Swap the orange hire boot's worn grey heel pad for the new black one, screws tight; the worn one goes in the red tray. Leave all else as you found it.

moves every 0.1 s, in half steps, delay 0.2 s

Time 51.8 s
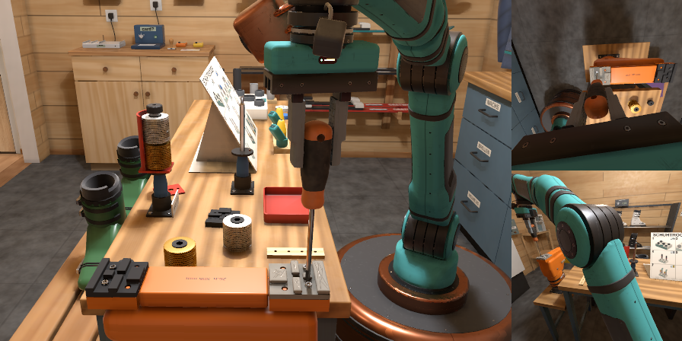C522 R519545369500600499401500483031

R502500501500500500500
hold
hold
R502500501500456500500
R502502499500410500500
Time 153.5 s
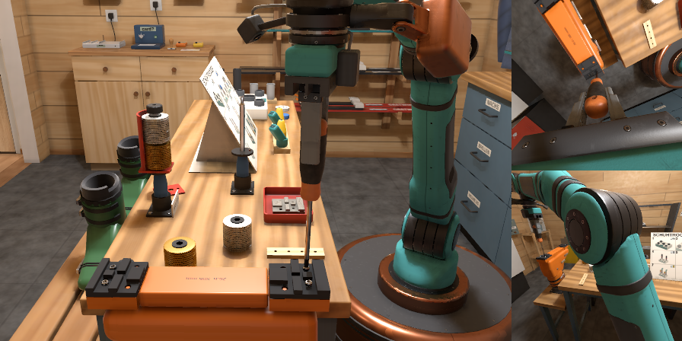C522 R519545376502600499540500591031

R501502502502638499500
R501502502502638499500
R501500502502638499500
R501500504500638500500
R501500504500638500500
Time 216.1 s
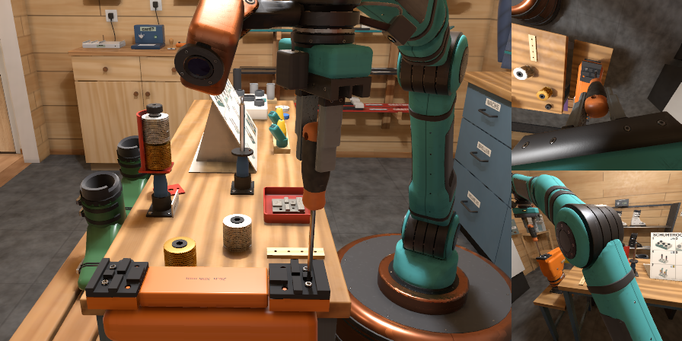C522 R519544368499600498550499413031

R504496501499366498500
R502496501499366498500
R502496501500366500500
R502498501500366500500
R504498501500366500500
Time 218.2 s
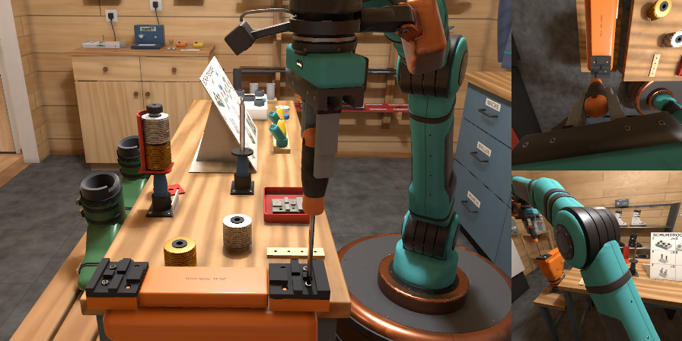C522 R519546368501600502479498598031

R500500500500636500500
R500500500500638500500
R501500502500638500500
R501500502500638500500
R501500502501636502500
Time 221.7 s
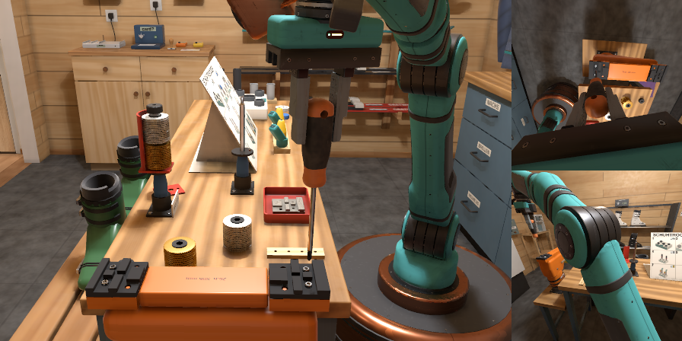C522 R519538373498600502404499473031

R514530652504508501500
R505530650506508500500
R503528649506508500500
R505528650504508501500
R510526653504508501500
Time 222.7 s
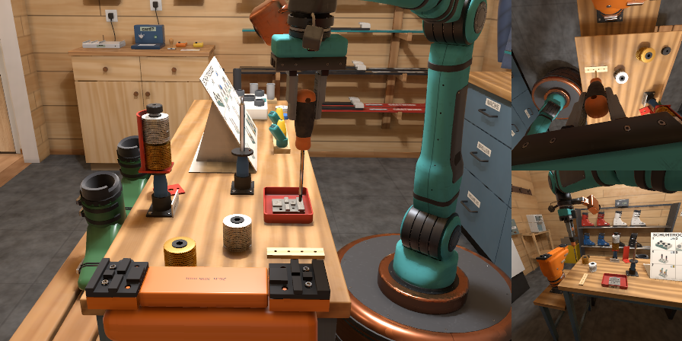C522 R523550436499600507401500484031

R514524652509508502500
R514524652510508499500
R512526652510508499500
R511526655511508501500
R511524655511508501500
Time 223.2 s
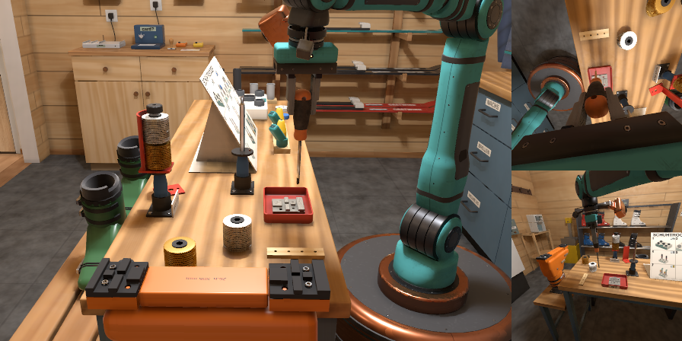C522 R525556470499599512400500491031

R513522654511508501500
R513522654513510501500
R512524657513508502500
R515524654515508502500
R516524649513508501500
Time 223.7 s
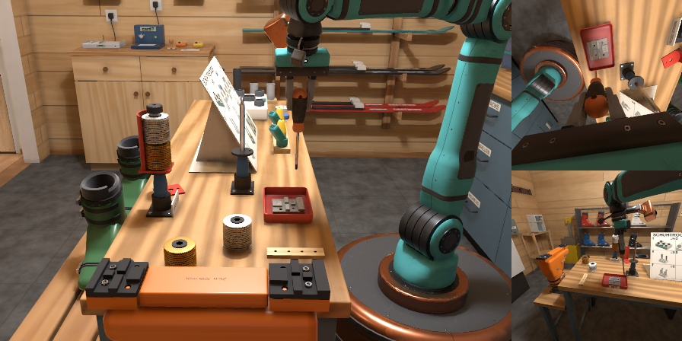C522 R527563503500598519400501497031

R513524646515510500500
R509524647513508501500
R505526650515508500500
R505530648513508501500
R505540627513508501500
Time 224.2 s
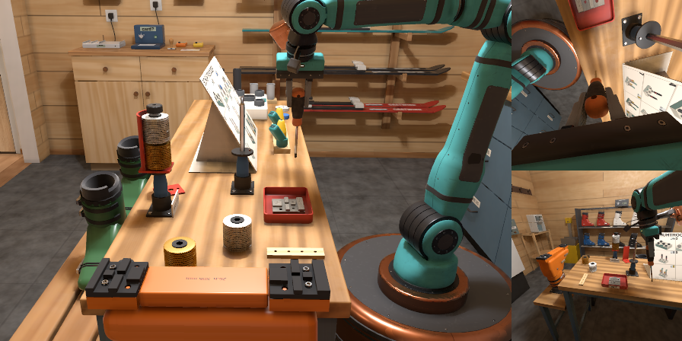C522 R530569535502596527400501504031

R503550599
R504552557
R501544525
R502526506502500501500
hold
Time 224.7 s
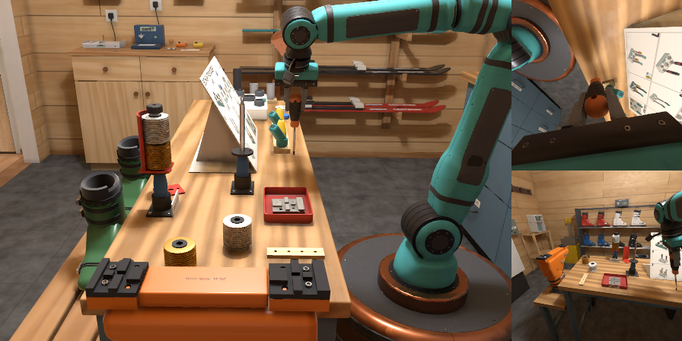C522 R530579560503594533400500508031

hold
hold
R503508495500500500505
R504520486
R502532462494500500500
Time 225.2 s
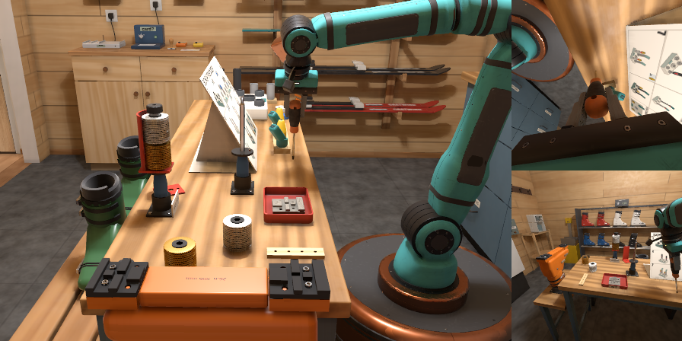C522 R530582561502594534400500508031

R499538438487500499500
R496554422480500502500
R498568413473500501500
R499576417471500502500
R499582423471502502500
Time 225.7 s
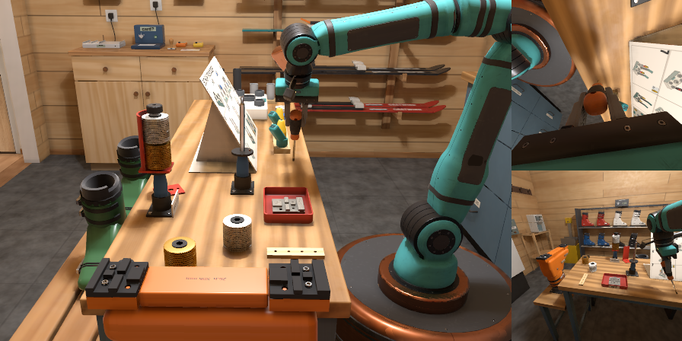C522 R530588551503595530400500508032

R498588434474500503500
R497594445474500503500
R494594458476500503500
R496588470478502502500
R496562480482500501500
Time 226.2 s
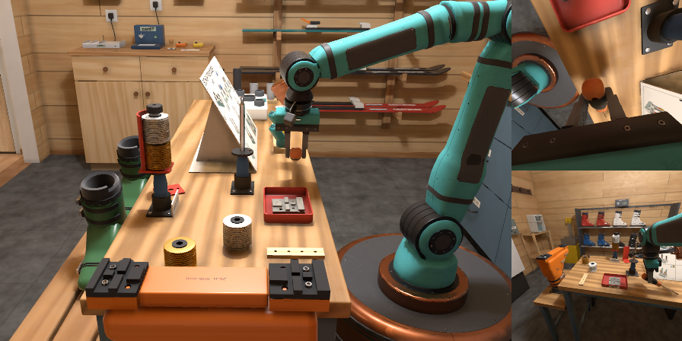C522 R530606536501599513400500508032

R499532490486500502500
R498510494
R499500498
hold
R502498499498500501500
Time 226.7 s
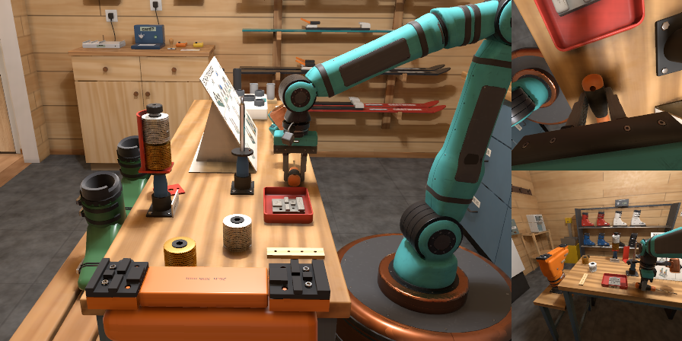C522 R529619531501600501400501508032

hold
R502500501498500501518
hold
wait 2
R500494500
R502478501
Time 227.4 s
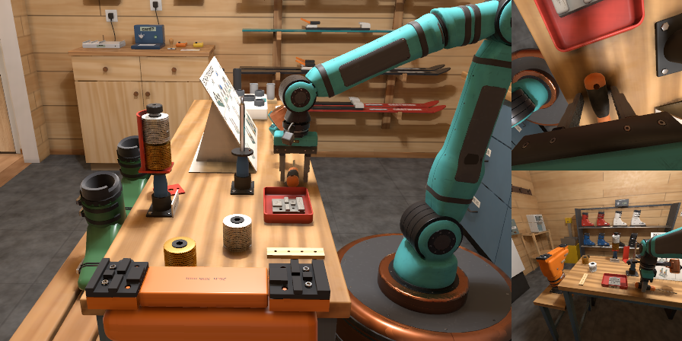C522 R529619531500600500400500508049

R502458501500500500507
R504428501
R502406499500500500504
R499390498
R499386498500500500504
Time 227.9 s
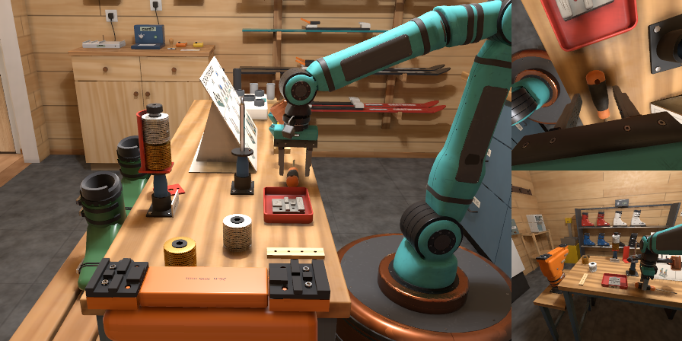C522 R529613531500600500400500509056

R498394499
R498406501
R499428502
R501450502
R502472501
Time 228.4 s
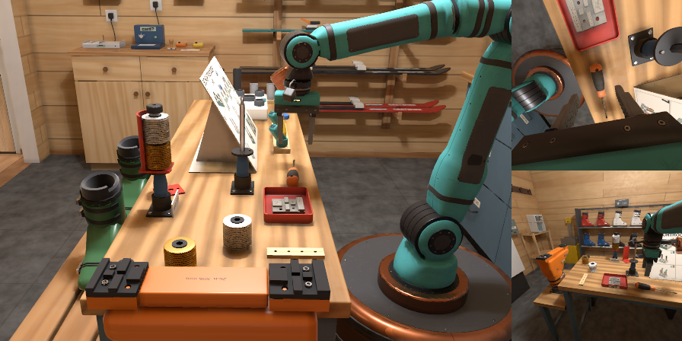C522 R529591530500600500400500509065

R502488501500500500504
hold
R501498502500500500497
hold
hold
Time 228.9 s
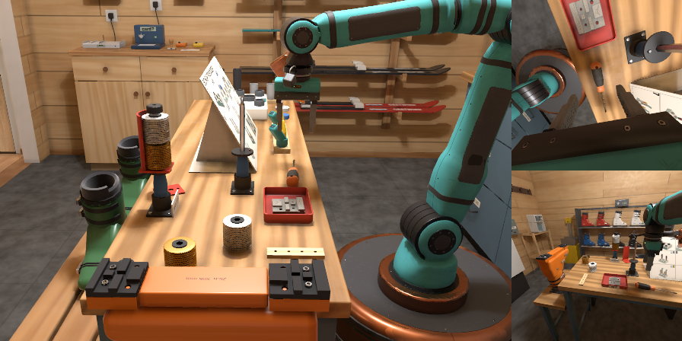C522 R529584530500600500400500509069

hold
R502498501
hold
hold
hold
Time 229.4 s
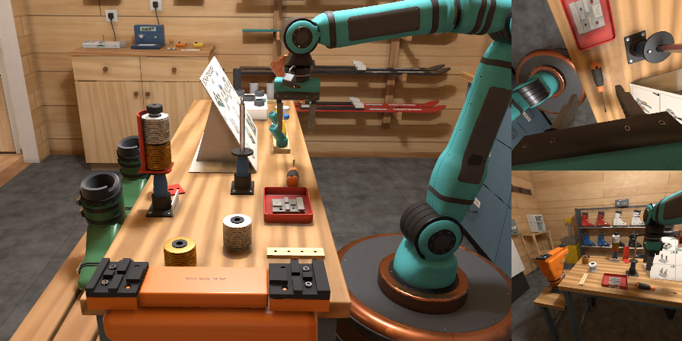C522 R529584530500600500400500509066

hold
hold
hold
hold
hold
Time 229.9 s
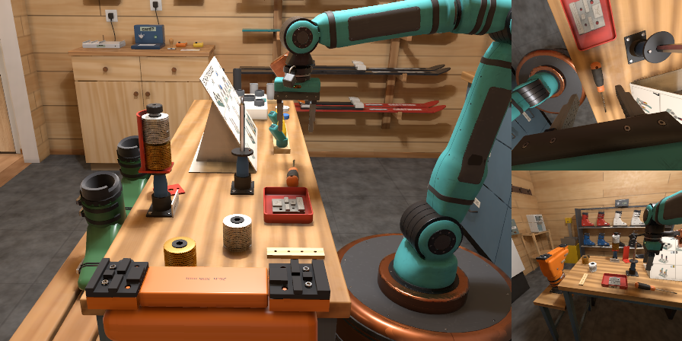C522 R529584530500600500400500509066

done
